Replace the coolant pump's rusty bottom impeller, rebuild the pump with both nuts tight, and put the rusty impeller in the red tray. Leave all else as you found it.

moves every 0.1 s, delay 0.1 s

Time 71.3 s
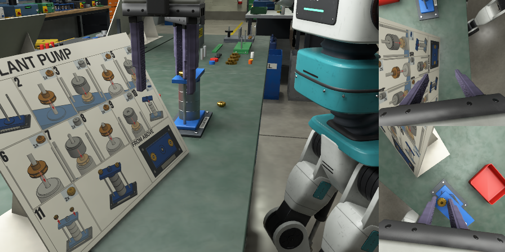C521 R498555475500600500478500597035e518487547 L491546407500600500598500478080e560488377

R500500500500555500500
R500499500500554500500
R500500500500554499500
R500500500500555500500
R500500500500555500500e506487497
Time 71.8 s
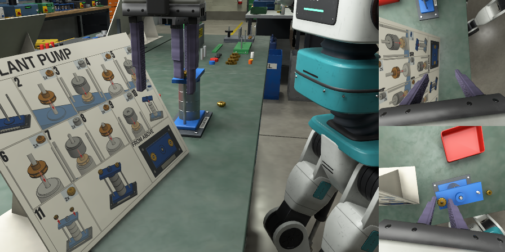C521 R498555475500600500573500568035e520482546 L491546407500600500598500478080e560488377

R500500500500551500500
R500499500500531500500
R500500500500511500500
hold
hold
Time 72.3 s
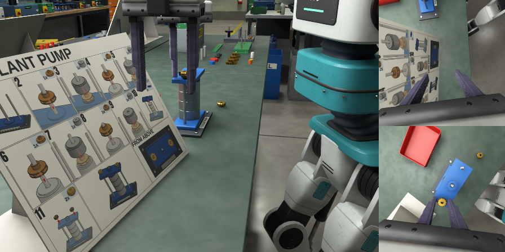C521 R498555475500600500599500515035e522479546 L491546407500600500598500478080e560489377

R500500500500499500465
hold
hold
hold
R500500500500496500500
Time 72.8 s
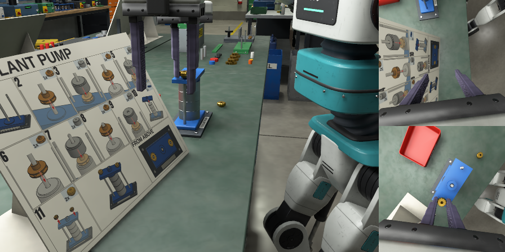C521 R499555475500600500599500516026e522479546 L491546407500600500598501478080e560489377

R500500500500477500500
R500500500500456500500
R500500500500447500500
R499500500500446500500
R499500500500446500500
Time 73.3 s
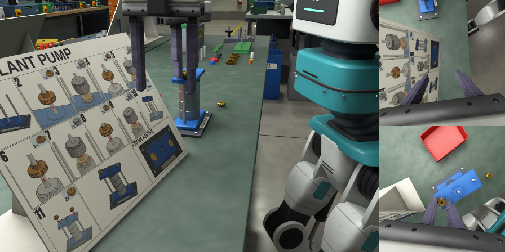C521 R499555475500600500569500573026e520483547 L491546407500600500598501478080e560489377

R499500500500445500500
R499500500500445500500
R499500500500446500500
R499500500500446500500
R499500500500445500500
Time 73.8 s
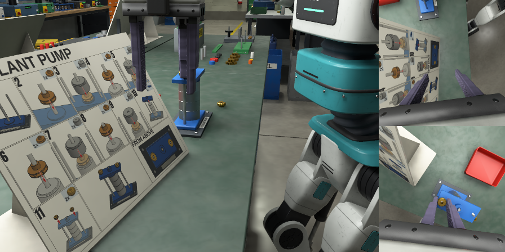C521 R499555475500600500472500596026e518489547 L491546407500600500598501478080e560489377

R499500500500445500500e499504502
R499500500500446500500
R499500500500445501500
R499500499500445500500
R500500499500446500500
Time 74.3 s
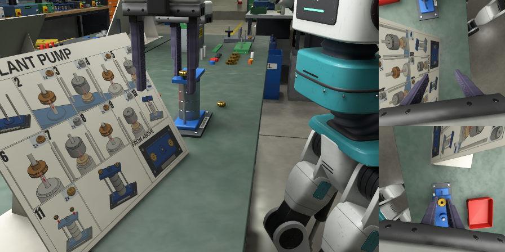C521 R499555475500600500403500524026e517492547 L491546407500600500598501478080e560489377

R500500499499445500500
R500500500499445500500
R500500500500445500500
R500500500500445500500
R500500499499445500500
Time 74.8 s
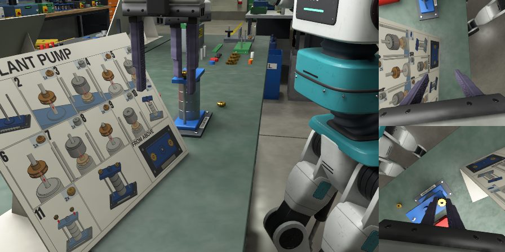C521 R498555475500600500430500428026e516496548 L491546407500600500598501478080e560489377

R500500500500446500500e500501501
R500500500500446500500
R500500500500445500500
R500500500500445500500
R500500500499445500500
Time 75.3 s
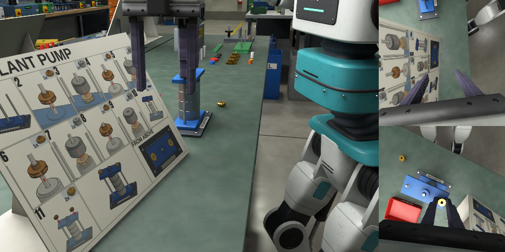C521 R498555475500600500526500404026e515498547 L491546407500600500598501478080e560488377

R500500500499449500500
R500498500500469501500
R500496500501489501500
hold
hold
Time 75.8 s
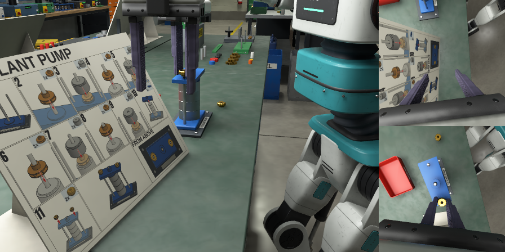C521 R498554475500600500576500435026e515499547 L491546407500600500598500478080e560488377

hold
R501491501 L500492503
R502483505500502500500 L501484510
R504485519500511500500 L504479525
R507491534500522499500 L506479539
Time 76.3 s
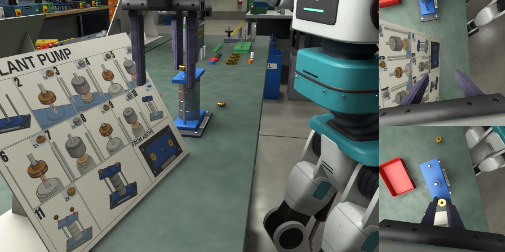C521 R499550477500600500574501433026e516496550 L491542410499600500598501478080e559486380

R509496546499534499500 L506480547
R511500552500544499500e510497552 L506482550e489484525
R512502554501549499500 L507486551500500499500e489485527
R512503553501550499500 L507491551
R512507552500550499500 L506496552
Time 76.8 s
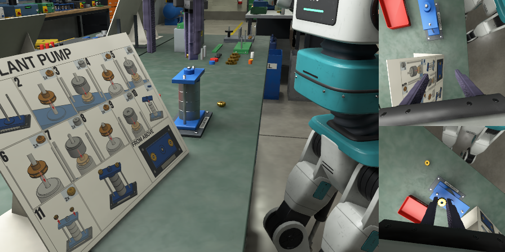C521 R504549503499600500508500400026e522496578 L495532436500600500598500478080e553479393

R512513551500550499500 L506500553
R510524546500550499500 L507505553
R508534540501549499500e523515536 L507510551
R508541535501549499500e524514533 L506517548
R507542533500550500500 L506522547
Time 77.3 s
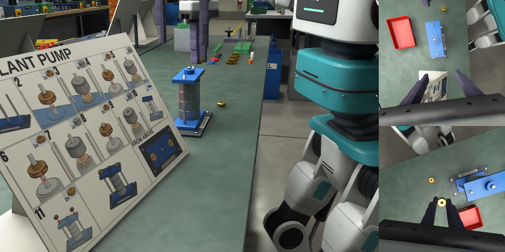C521 R510561528500600500424500436026e535502601 L498535465500600500598500478080e546478410

R507543533500550500500 L506524546
R507542532500548500500 L505523544
R506540526500539500500 L504518533
R505537519500527500500 L503511521e498501516
R502528510500514500500 L501505510
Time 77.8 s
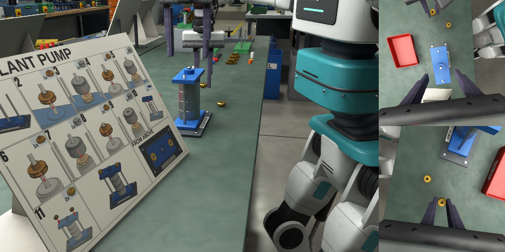C521 R514585544500600500401500514026e547512612 L501546487501600500598499478080e541481424

R501519503500505500500
R500510500 L500500500
hold
R500501500
hold
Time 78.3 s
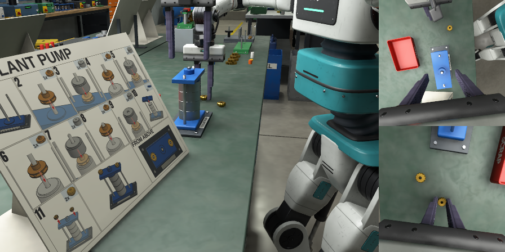C521 R514592546500600500403500522026e548513612 L501547489500600500598500478080e541481425

hold
R500500500
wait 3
R500500500500500500515 L500508500
R500500500500500500510 L501518500
L501530500
L500538500
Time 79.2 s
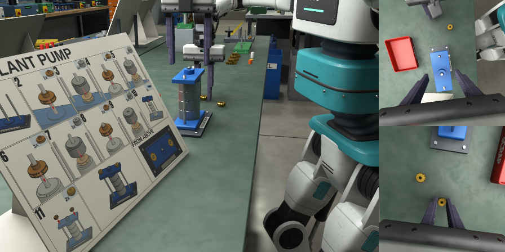C521 R514592546500600500403500522029e548513612 L502555489500600500598500478080e540485424

L499542500
L500543500
L500543500
L500541500
L500532500
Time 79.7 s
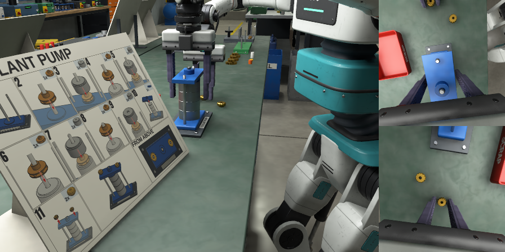C521 R514592546500600500403500522036e548513612 L502578488501600500598499478080e537496424

L500521501
L500511500
L500503500
hold
hold
L500500500500500500460
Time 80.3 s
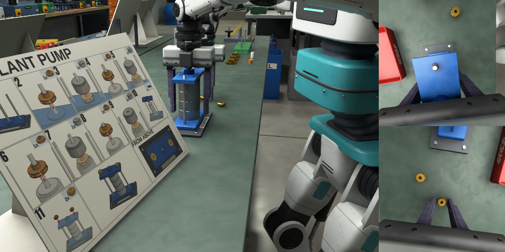C521 R514592546500600500403500522036e548513612 L502584489500600500598500478080e536499424

L500500500500500500460
L500500500500500500460
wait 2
L500500500500500500460
L500500500500500500490
L500500500500500500490
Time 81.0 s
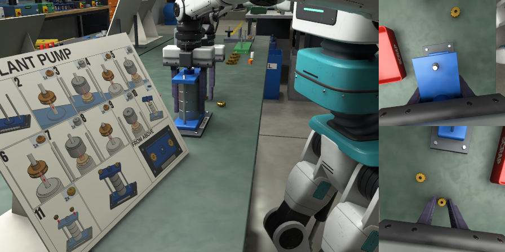C521 R514592546500600500403500522036e548513612 L502584489500600500598500478058e536499424

L500499500500500500490
L500493500
L500485500
L500470500
L500457500e506475499
L500449500
L500448500
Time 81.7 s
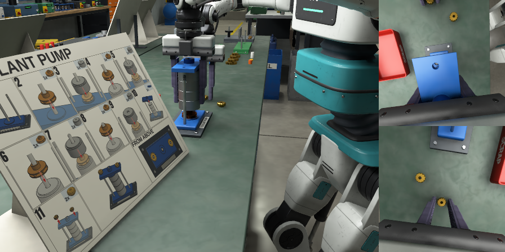C521 R514592546500600500403500522036e548514612 L502572488500600500598500478058e538491423

L500450500
R500499500 L500452500
R501491500 L500453500
R501481498 L501456497
R499469490 L503467486
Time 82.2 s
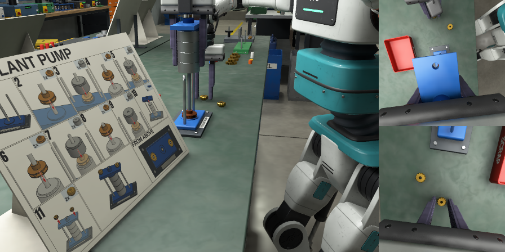C521 R514589546500600500403500522036e548512612 L501547488500600500598500478058e542481424

R496459481 L502480474
R494456472 L503492461
R494456468e473480475 L504497454
R494457466e474477473 L505499452
R493458466 L505499453
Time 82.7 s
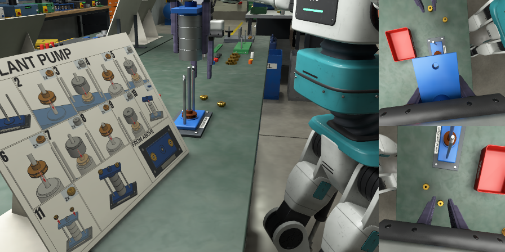C521 R511566533500600500402500522036e536503601 L503541470500600501598500478058e546479405

R492462463 L505500453e516502464
R492468459 L504499453e518502465
R491478453 L505498453e518504467
R489488449 L505499453e519505468
R489494448 L505500453e520506470
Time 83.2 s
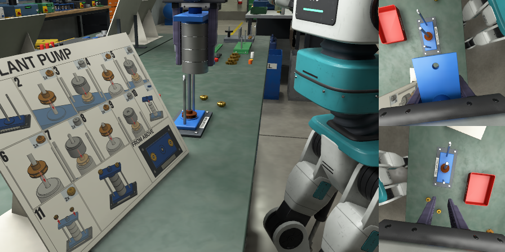C521 R506550510501600500403500522036e523494579 L505543444500600501598500478058e556482385

R489496450 L504499453e521507472
R492498461 L504498453e522507474
R495499474 L505500454e523507476
R497499488 L505505456e521509479
L504512459e519511481
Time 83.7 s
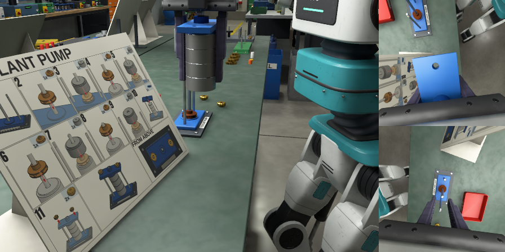C521 R502548489501600501403500522036e518491561 L508546417500600501598500478058e568487371

L503522468e515513484
L503530477e510515488
L502536487e505515492
R501500501 L501538495e501516495
L500538500e498513498
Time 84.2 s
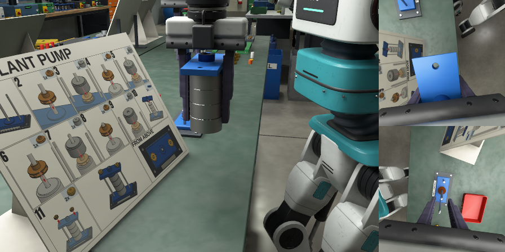C521 R501548488500600500403500522036e518491561 L509564404500600500598500478058e573496364

L501537501e497513499
L501531501e496512500
L501525501e497510500
L500517501e498507500
L500511501e499504500
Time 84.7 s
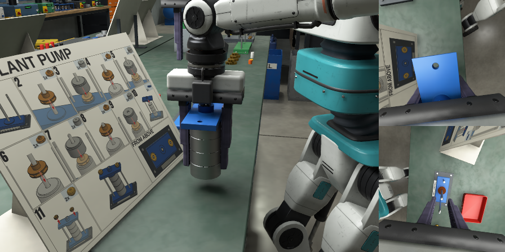C521 R501548488500600500403500522036e518491561 L509584404501600500598500478058e571503364

L500508500e498503501
L500506500e499504500
L501501501e500500500
hold
hold
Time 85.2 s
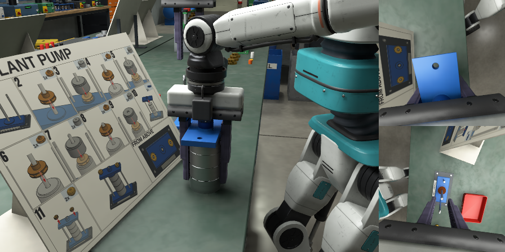C521 R502548488500600500403500522036e518491561 L509589403500600500598500478058e571504364

hold
hold
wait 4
R501507501
R501517501
R500529501
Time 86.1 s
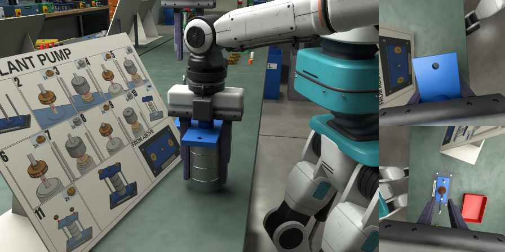C521 R502550489500600500402500522036e518493562 L509589404500600500598500478058e571504364

R500537500
R500541500
R500542500
R501542501
R501540501
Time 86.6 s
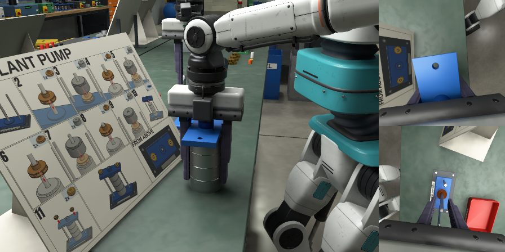C521 R502571489500600500403500522036e516504562 L509589404500600500598500478058e571504364

R500531500
R500520500
R501510500
hold
hold
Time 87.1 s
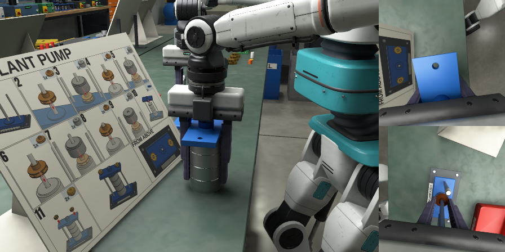C521 R502584489500600500403500522036e515509562 L509589404500600500598500478058e571504364

hold
R500499501500500500464
hold
hold
R500500500
hold
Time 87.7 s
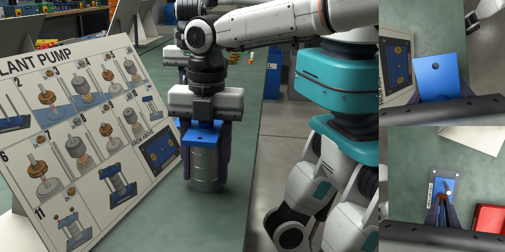C521 R502584489500600500403500522017e515509562 L509589404500600500598500478058e571504364

hold
R500495500e500495499
R500487500e501489501
R500476500
R501465500
R501459500
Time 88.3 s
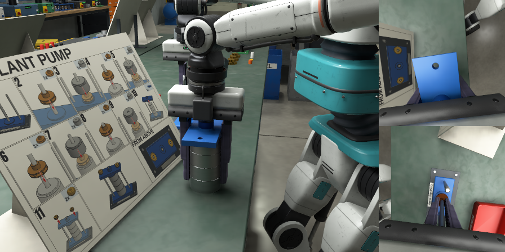C521 R502576489500600500402500522017e516503562 L509589404500600500598500478058e571504364

R500458500
R500458500
R500457500
R500461502
R500468506
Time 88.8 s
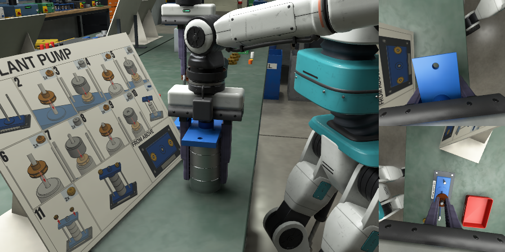C521 R502553489500600500403500522017e518493562 L509589404500600500598500478058e571504364

R499479518
R497492533
R496502544
R496506550
R497514547e515509541
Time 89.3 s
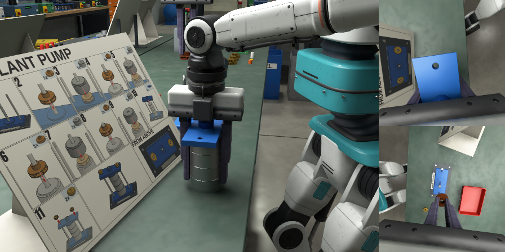C521 R500547504500600500402500522017e523494578 L509589404500600500598500478058e571504364

R498526540
R498537532
R498544526
R498546523
R499546521
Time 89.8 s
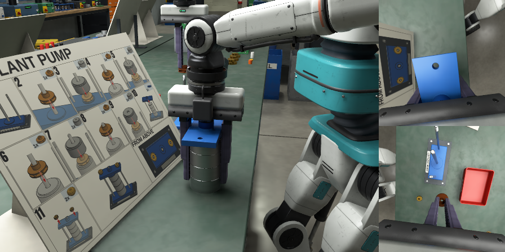C521 R499565523500600500402500522017e529504593 L509589404500600500598500478058e571504364

R499545519
R499542516
R500534511
R500524505
R500514502e500503501
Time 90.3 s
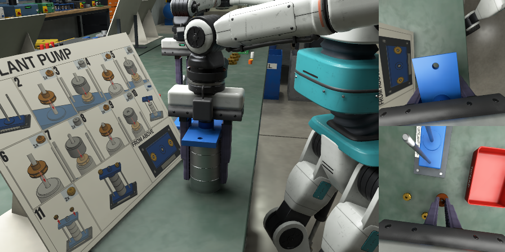C521 R498587532501600500402501522017e532513598 L509589404500600500598500478058e571504364

Re500499501
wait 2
R500500500500500500540
R500500500500500500540
R501500500500500500540
R501500500500500500540
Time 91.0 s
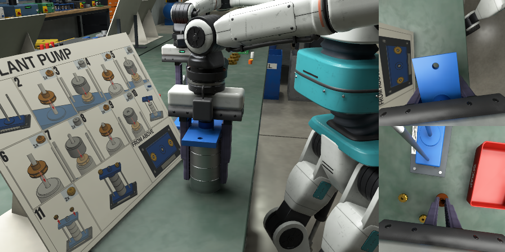C521 R498590532500600500402500522017e532513598 L509589404500600500598500478058e571504364

R500500500500500500540
R500500500500500501524
hold
hold
hold
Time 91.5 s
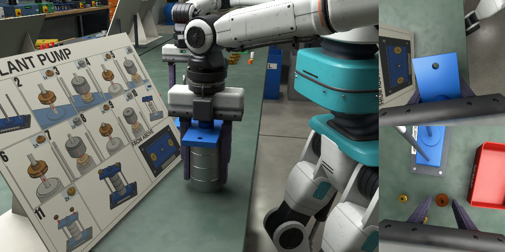C521 R498590532500600500402499522062e532513598 L509589404500600500598500478058e571504364

hold
R500494501500497500500
R500486501500493501500
R495480504501488502500
R488480511502483502500
R478485521503480503500
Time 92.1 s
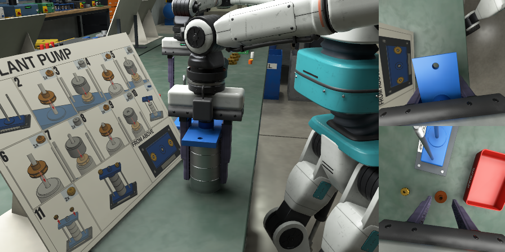C521 R495582534497600501400497504062e533510599 L509589404500600500598500478058e571504364

R468493531503479503500
R462498537503479503500
R461500539504479503500
R460501539504479503500e502498502
R460502539504479503500e499497499
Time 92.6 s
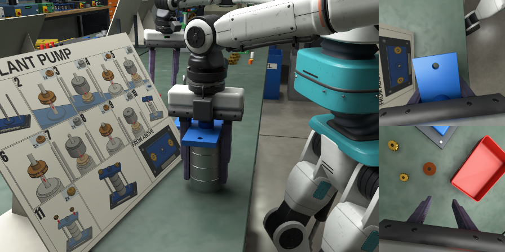C521 R475581553491599505407493465062e536510602 L509589404500600500598500478058e571504364

R460501538505479503500
R460501538505479503500
R460501538505479503500
R460502539506479503500
R460502538506478503500
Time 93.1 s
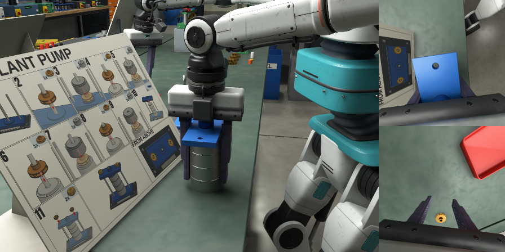C521 R453582575484598508428494431062e533510599 L509589404500600500598500478058e571504364

R460502538506479503500
R466501532506482503500
R475500523505486502500
R485500513504491502500
R493500505
